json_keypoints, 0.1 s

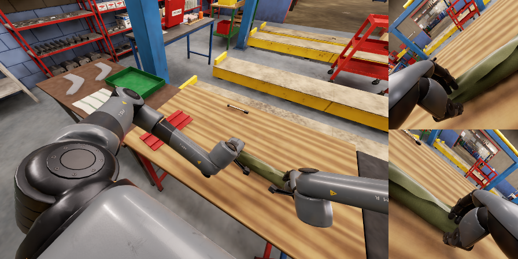R 482 -170 38, 16 -1 -99, 98 -8 16, 28, tips 17 24 124, 26 69 124, 6 69 125, -15 69 121. L 509 57 38, 17 -1 -99, -98 9 -17, 28, tips 17 -25 123, 26 -69 124, 6 -69 124, -13 -40 67. Base. Camera 116 41 622, 55 34 -76, 52 -85 0
{"right": {"points": [463.1, -168.3, 156.6, 458.7, -167.8, 34.3, 506.1, -171.7, 42.0], "thumb": [17.1, 24.2, 123.8], "index": [25.5, 68.9, 124.5], "middle": [5.6, 68.8, 124.7], "ring": [-14.6, 69.3, 120.9]}, "left": {"points": [488.7, 58.9, 156.4, 485.0, 59.3, 34.1, 532.1, 55.2, 42.0], "thumb": [16.9, -24.7, 123.3], "index": [25.6, -69.1, 124.2], "middle": [5.6, -69.2, 124.4], "ring": [-13.1, -40.2, 66.6]}, "base": [0.0, 0.0, 0.000]}

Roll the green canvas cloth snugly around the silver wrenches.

{"right": {"points": [462.5, -169.0, 150.4, 458.0, -168.4, 28.1, 505.3, -172.4, 35.8], "thumb": [17.2, 24.1, 123.0], "index": [25.5, 69.3, 124.5], "middle": [5.6, 69.0, 124.2], "ring": [-14.8, 69.2, 120.9]}, "left": {"points": [488.6, 58.6, 152.0, 485.0, 59.1, 29.7, 532.1, 55.0, 37.7], "thumb": [17.0, -24.6, 123.3], "index": [25.7, -68.8, 124.2], "middle": [5.6, -69.7, 124.4], "ring": [-13.1, -40.2, 66.7]}, "base": [0.2, 0.0, 0.000]}
